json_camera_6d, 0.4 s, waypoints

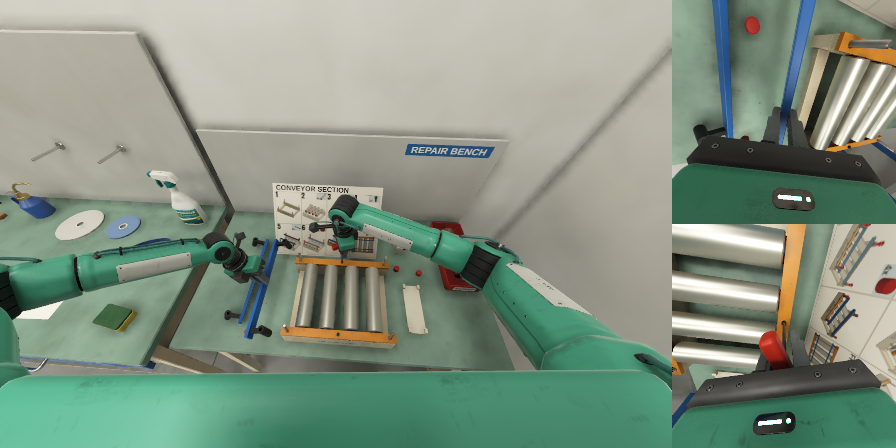R 23 98 785, 0 65 76, -24 -74 63, 20. L -244 192 754, 37 62 70, 93 -19 -32, 11. Base. Camera 1674, 0 -65 -76
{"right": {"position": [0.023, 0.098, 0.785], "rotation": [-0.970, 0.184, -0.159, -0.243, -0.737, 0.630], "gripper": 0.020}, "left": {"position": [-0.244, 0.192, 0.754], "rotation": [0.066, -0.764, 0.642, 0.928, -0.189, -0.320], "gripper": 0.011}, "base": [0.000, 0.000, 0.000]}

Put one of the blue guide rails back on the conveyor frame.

{"right": {"position": [0.039, 0.082, 0.778], "rotation": [-0.979, 0.155, -0.136, -0.206, -0.748, 0.631], "gripper": 0.000}, "left": {"position": [-0.241, 0.167, 0.719], "rotation": [0.097, -0.769, 0.632, 0.927, -0.161, -0.338], "gripper": 0.000}, "base": [0.000, 0.000, 0.000]}
